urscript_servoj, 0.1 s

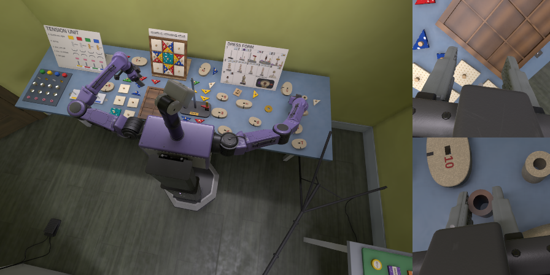R joints 80 71 72 51 -37 -30 -32, 608 -672 55, 70 -6 -71, -9 -100 0, 28. L joints 165 84 26 115 -40 -102 1, 441 355 243, 13 -22 -97, -86 -52 0, 58. Torso joints 743. Base. Camera -281 -205 1331, 35 7 -93, 18 -98 -1
servoj([1.3913, 1.2392, 1.2566, 0.8835, -0.6464, -0.5302, -0.5612]) # right
rq_move(178) # right
servoj([2.8810, 1.4608, 0.4592, 2.0145, -0.7054, -1.7803, 0.0228]) # left
rq_move(97) # left
set_torso([0.743])
set_base([0.000, 0.000, 0.0000])

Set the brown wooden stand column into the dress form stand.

servoj([1.5196, 1.2913, 1.2012, 0.9603, -0.7645, -0.5753, -0.4323]) # right
rq_move(255) # right
servoj([2.8826, 1.4638, 0.4590, 2.0152, -0.7058, -1.7831, 0.0240]) # left
set_base([0.000, 0.000, 0.0002])
